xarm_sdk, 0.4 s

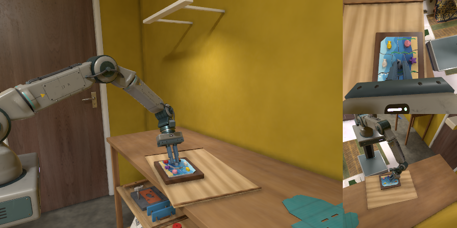R 680 41 54, -6 -48 -87, -99 12 0, 13. Camera 212 -793 423, 48 86 -17, 87 -49 -4
arm.set_servo_cartesian([680.3, 41.5, 53.9, -180.0, -29.0, -97.0])
arm.set_gripper_position(101)

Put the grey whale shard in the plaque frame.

arm.set_servo_cartesian([680.7, 41.8, 46.7, -179.9, -29.0, -97.0])
arm.set_gripper_position(1)
